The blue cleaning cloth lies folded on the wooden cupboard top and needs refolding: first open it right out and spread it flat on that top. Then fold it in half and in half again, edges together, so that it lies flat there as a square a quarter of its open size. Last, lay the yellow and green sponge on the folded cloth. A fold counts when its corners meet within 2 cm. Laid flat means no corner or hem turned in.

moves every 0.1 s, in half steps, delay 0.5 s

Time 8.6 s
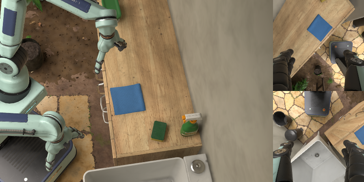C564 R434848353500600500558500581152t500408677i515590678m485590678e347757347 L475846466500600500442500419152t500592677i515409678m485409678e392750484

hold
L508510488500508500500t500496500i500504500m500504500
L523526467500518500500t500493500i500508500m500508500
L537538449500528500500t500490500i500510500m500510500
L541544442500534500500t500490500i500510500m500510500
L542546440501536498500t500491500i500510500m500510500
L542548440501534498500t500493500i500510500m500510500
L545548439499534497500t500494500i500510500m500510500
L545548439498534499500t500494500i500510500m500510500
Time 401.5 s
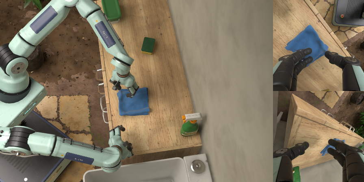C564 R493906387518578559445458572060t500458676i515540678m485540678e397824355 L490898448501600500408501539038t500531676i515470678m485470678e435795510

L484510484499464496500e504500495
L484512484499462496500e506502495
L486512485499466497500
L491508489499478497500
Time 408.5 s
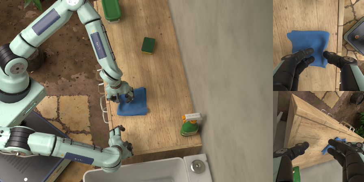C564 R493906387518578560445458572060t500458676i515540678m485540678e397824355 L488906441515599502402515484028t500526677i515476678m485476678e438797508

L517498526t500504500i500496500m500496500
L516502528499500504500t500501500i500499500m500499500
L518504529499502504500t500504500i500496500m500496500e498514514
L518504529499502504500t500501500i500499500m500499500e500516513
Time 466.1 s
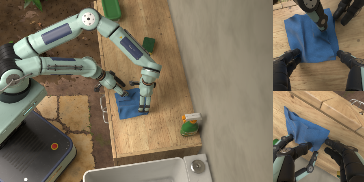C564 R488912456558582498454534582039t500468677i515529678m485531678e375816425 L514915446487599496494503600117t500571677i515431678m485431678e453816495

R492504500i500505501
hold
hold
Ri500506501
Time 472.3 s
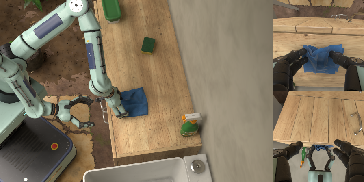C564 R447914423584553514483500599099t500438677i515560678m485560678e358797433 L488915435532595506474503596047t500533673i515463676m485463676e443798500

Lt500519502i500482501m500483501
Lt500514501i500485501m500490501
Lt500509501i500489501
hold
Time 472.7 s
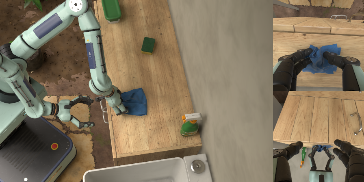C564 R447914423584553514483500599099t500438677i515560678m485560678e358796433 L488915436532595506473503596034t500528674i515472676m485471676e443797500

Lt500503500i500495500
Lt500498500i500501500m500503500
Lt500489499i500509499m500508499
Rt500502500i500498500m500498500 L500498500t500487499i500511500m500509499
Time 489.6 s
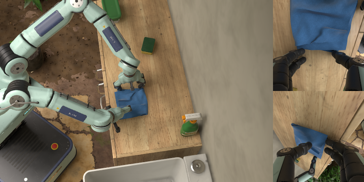C564 R487911424527582550412542479040t500468677i515531678m485531678e389816400 L497915464500600509404502473084t500554676i515448678m485448678e440804510

Ri500505501 L500506500
hold
hold
hold
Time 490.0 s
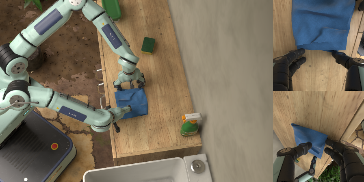C564 R487911424527582550412542479040t500468677i515531678m485531678e389816400 L497916464502600502404502473084t500554676i515448678m485448678e437805514

L500506500500498500500t500502501i500498501m500498501
L500506500500500500500m500498500
L498506499t500502501
L496506501t500504500i500496500m500498500
L494506500
L494506500500502500500t500506500i500495499m500497500
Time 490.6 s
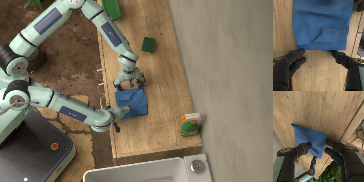C564 R487911424527582550412542479040t500468677i515531678m485531678e389816400 L497916464501600500404501473084t500554676i515447678m485448678e437805515

Lm500498500
L496506501t500507500i500494500m500496500
Lt500506500i500495500m500497500
L496506499t500506500
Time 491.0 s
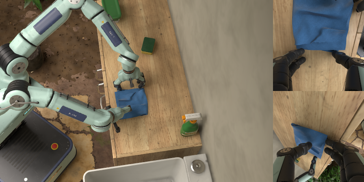C564 R487911424527582550412542479040t500468677i515531678m485531678e389816400 L497916464501600500404501473088t500556677i515445679m485445678e437805515

hold
Lt500502500
Li500499500m500499500
Ri500505502 Lt500499500m500501500
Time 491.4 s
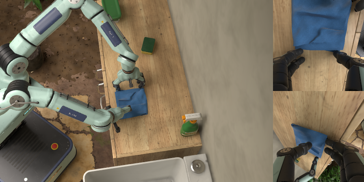C564 R487911424527582550412542479040t500468677i515531678m485531678e389816400 L496916464501600500404501474097t500561677i515440678m485442678e436805516

Lt500495500i500503500m500503500
Lt500491500i500506500m500506500
L499504502t500488500i500509500m500508500
hold
Lm500504500
Lt500494500i500505500m500505500
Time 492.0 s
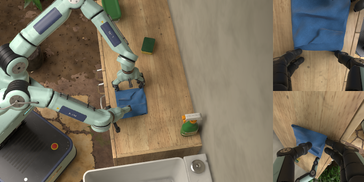C564 R487911424527582550412542479040t500468677i515531678m485531678e389815400 L496916464501600500404501474100t500562677i515439678m485441678e436805516

Ri500506501 Li500505500
hold
Lt500496500i500504500m500503500
Lt500497500
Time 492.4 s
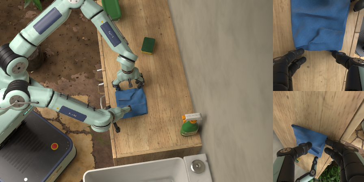C564 R487911424527582550412542479040t500468677i515530678m485531678e389815400 L496916464501600500404501474083t500553676i515446678m485449678e436805516

hold
hold
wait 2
Lt500499500
hold
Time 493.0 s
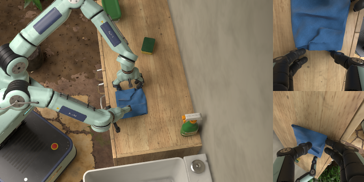C564 R487911424527582550412542479040t500468677i515531678m485531678e389816400 L496916464501600500404501474075t500550676i515451678m485453678e436805516

Lt500501500i500499500m500498500
Lt500504500i500497500m500495500
Lt500505500i500496500m500494500
Lt500505500m500494500
Lt500504501i500497501m500495500
Ri500505501 Lt500504501i500497501
hold
Lt500505500i500496500m500498500
Lt500507500i500494500m500497500
Li500494500
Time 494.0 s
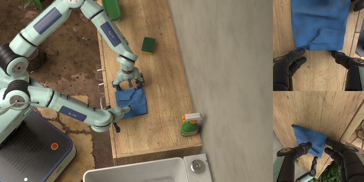C564 R487911424527582550412542479040t500468677i515531678m485531678e389815400 L496916464501600500404501474083t500554676i515448678m485447678e436805516

Li500495500
Lt500505500i500494500m500497500
Lt500506500i500494500m500496500
hold
hold
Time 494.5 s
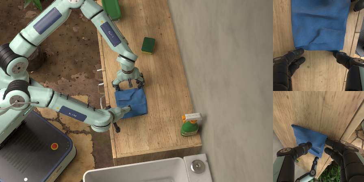C564 R487911424527582550412542479040t500468677i515531678m485531678e389816400 L496916464501600500404501474094t500560677i515442678m485444678e436805516

Li500502500
Lt500501500i500503500
Lt500497500i500501500m500501500
Lt500492500i500502500m500504500
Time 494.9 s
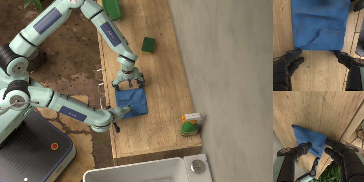C564 R487911424526582550412542479040t500468677i515531678m485531678e389816400 L496916464501600500404501474103t500564677i515436678m485440678e436805516

Lt500488500i500505500m500508500
Lt500488500i500506500m500508500
Lt500492500
L502500501t500496500
L502494501
L502488501t500497500i500502500m500503500
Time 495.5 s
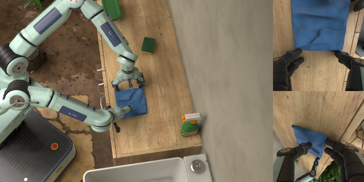C564 R487911424527582550412542479040t500468677i515531678m485531678e389816400 L496916464501600500404501474096t500560676i515439678m485443678e436805516

L500480500
L500476500i500502500
L500478500t500504500i500501500m500496500e493490502
L500486500t500508500i500497500m500492500e497498503
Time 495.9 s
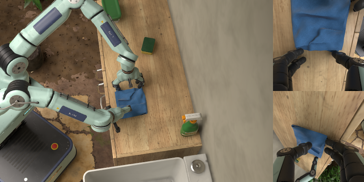C564 R487911424526582550412541479040t500468677i515531678m485531678e389815400 L496915464501600500404501474085t500553676i515443678m485448678e436804516

Lt500510500i500494500m500490500
Li500495500
hold
hold
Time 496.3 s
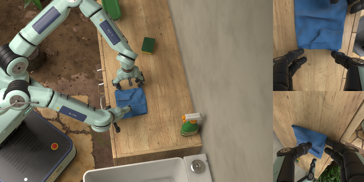C564 R487911424526582550412542479040t500468677i515531678m485531678e389815400 L496911464501600500404501474082t500552676i515445678m485449678e435801515

L502496488500504494500
L507490473499510483500
L508484461497514476500
L509484459497514476500
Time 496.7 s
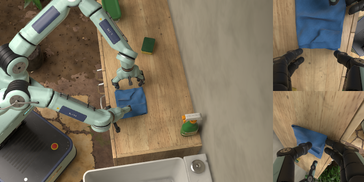C564 R487911424526582550412542479040t500468677i515531678m485531678e389815400 L496910464501600500404501474099t500562676i515440678m485440678e435801516

L508492461496512478500
L509500465496512478500
L506510475
L502520486
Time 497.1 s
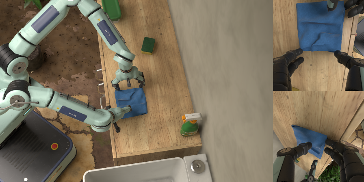C564 R487911424526582550412541479040t500468677i515531678m485531678e389815400 L497908459511599499403511479099t500562676i515440678m485440678e433799515

L502518494
L501508498501500498500
hold
hold
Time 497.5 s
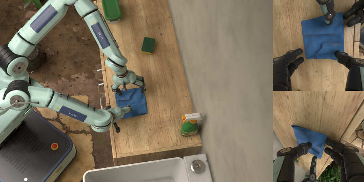C564 R487911424526582550412542479040t500468677i515531678m485531678e389815400 L499908452525597496404524487099t500562676i515440678m485440678e433797515

hold
L499502502
L501504503498500499500
Le500512508
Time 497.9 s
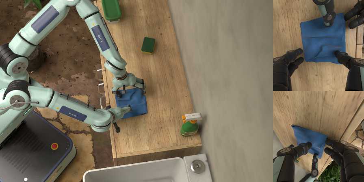C564 R487911424526582550412542479040t500468677i515531678m485531678e389815400 L499910451526597496404525487099t500562676i515440678m485440678e434799514

L500504500
hold
L500502500
L499502504
L498502508
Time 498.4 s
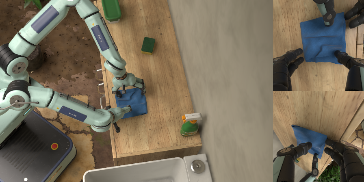C564 R487911424526582550412542479040t500468677i515531678m485531678e389815400 L500911451526596495404525486099t500562676i515440678m485440678e434800515

L499502510
L500502508
Ri500505502
L499500504
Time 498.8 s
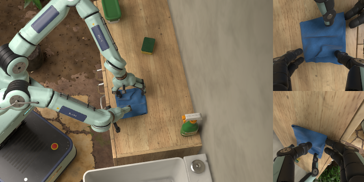C564 R487911424526582550412542479040t500468677i515531678m485531678e389815400 L499911451526597495404525486099t500562676i515440678m485440678e434800516

hold
L500502500
hold
R496502499i500505501
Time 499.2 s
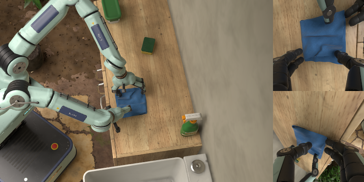C564 R487911424526582550412542479040t500468677i515531678m485531678e389815400 L499911453526597495404525486099t500562676i515440678m485440678e433800516

R492494498500498500500
R492484498 L500500500500500500500
R496476499e494488506
R506478502i500498499
R517488507497500501500i500496499
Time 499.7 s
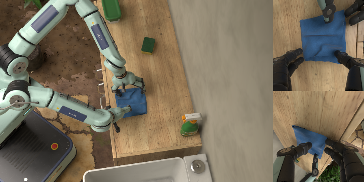C564 R487911424526582550412541479040t500468677i515530678m485531678e389815400 L499911453526597495404525486099t500562676i515440678m485440678e433800517

R524498510
R526502510500500500500
R522508509
R517514507 Lt500501501
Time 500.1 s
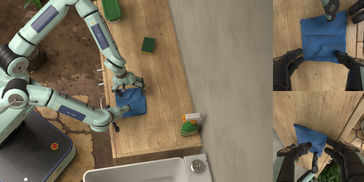C564 R486908424526582550412542478042t500468677i515535679m485531678e388813401 L499911453525597495404524486099t500562676i515440678m485440678e433800517

R509520505
R504522501
R502516501 L500502500t500501500
R500510500
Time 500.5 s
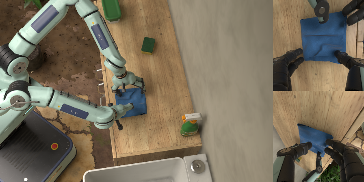C564 R490907426525583550411541477040t500468677i515531678m485531678e390819399 L499911453525597495404524486099t500562676i515440678m485440678e433800517

hold
hold
Ri500503501
hold
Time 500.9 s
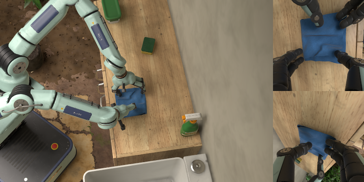C564 R492911427526583550412541477039t500468677i515530678m485531678e392822398 L499911453525597495404524486100t500562677i515440678m485440678e433800517

Ri500504501 Lt500502499
hold
Ri500505502 L499502504
L498502508t500501500
Ri500506502 L497500510
L495500509
L495502509
Ri500506502 L494502511
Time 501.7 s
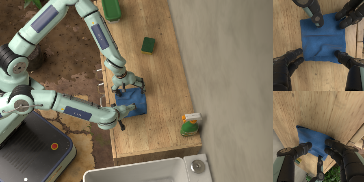C564 R492911427526583550412541478039t500468677i515528677m485531678e391823398 L499911453525597495404524486100t500562676i515440678m485440678e433800517

Ri500507502 L496502511
L497502510
R501506498 L498502506
Ri500507502 L498502506
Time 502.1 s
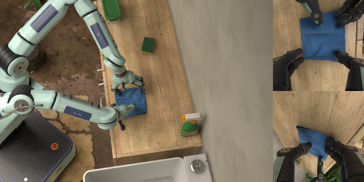C564 R492911427526583550412541478039t500468677i515529678m485531678e391822398 L498911455525597495404524486100t500563676i515440678m485440678e431799518

hold
Ri500508502 Lt500500501
hold
hold
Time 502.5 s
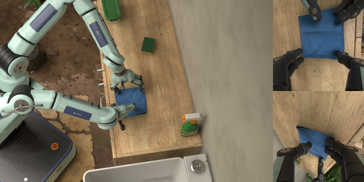C564 R492911427526583550412541478039t500468677i515529678m485531678e392822398 L497911457525597495404524486100t500562676i515440678m485440678e430799519

L501502504t500501500
Ri500508502 L500502508
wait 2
L501498503
Ri500509502 L501494503t500501499
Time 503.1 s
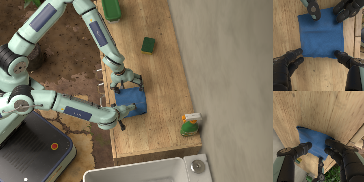C564 R492911427526583550412541478039t500468677i515530678m485531678e392822398 L497911457525597495404524486099t500562677i515440678m485440678e430798519

L502486501
L502478501
L499470510
R498508499 L497466522
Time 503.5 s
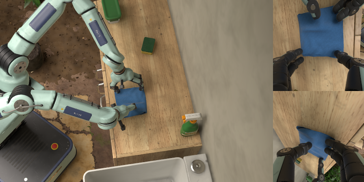C564 R492911427526583550412541478039t500468677i515530678m485531678e392822398 L497911458525597495404524486099t500562677i515440678m485440678e429798519

L495472534t500499501e470480516
L493482542e469488519
L494490540e471490518
L494494532e479492512
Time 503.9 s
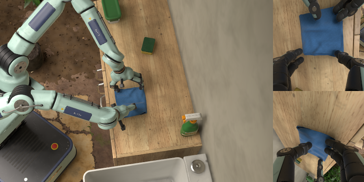C564 R492911427526583550412541478040t500468677i515530678m485531678e392822398 L497908459525597495404525486100t500563676i515440678m485440678e427795519

L497498516e489496507
L500500506
Ri500509502
hold
